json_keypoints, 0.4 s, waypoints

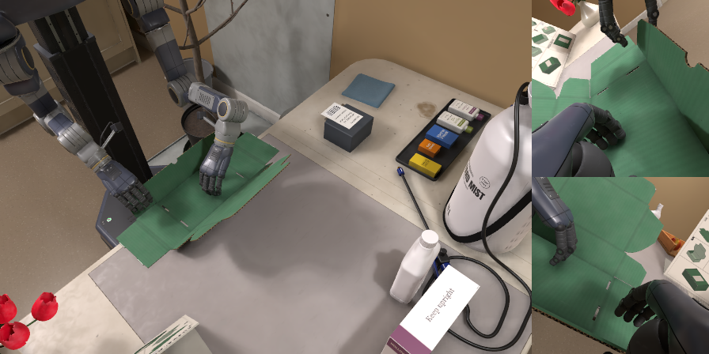R 406 -142 804, 17 17 -97, 98 1 18, 47, tips 15 16 124, 21 77 126, 4 78 125, -13 79 122, -28 80 109. L 502 51 768, 1 0 -100, -18 98 0, 47, tips 15 -16 125, 21 -78 125, 4 -78 125, -12 -78 122, -27 -80 109. Base. Camera 1198 -370 1719, -48 43 -76, 72 69 -6
{"right": {"points": [385.2, -163.1, 920.4, 373.0, -142.6, 798.2, 438.5, -141.9, 809.9], "thumb": [15.0, 16.1, 124.2], "index": [21.0, 77.2, 125.7], "middle": [3.9, 78.1, 125.1], "ring": [-12.7, 78.5, 121.7], "little": [-28.0, 80.1, 109.3]}, "left": {"points": [501.2, 50.5, 887.6, 495.9, 83.8, 767.6, 508.4, 17.6, 767.5], "thumb": [14.6, -15.7, 124.6], "index": [20.8, -78.4, 125.5], "middle": [4.1, -77.8, 125.2], "ring": [-12.4, -78.5, 121.6], "little": [-27.3, -80.1, 109.1]}, "base": [0.0, 0.0, 0.000]}

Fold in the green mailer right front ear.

{"right": {"points": [422.2, -188.5, 927.1, 409.1, -168.6, 804.9, 474.5, -165.7, 816.4], "thumb": [14.8, 16.6, 124.2], "index": [21.0, 77.4, 125.8], "ring": [-12.1, 78.1, 121.7], "little": [-28.0, 80.3, 109.3]}, "left": {"points": [499.6, 49.5, 878.2, 493.2, 84.8, 758.8, 505.4, 18.4, 757.6], "thumb": [15.1, -15.1, 124.4], "index": [21.8, -78.4, 125.5], "middle": [4.1, -78.0, 125.3], "ring": [-12.4, -78.3, 121.6], "little": [-27.1, -80.4, 109.1]}}
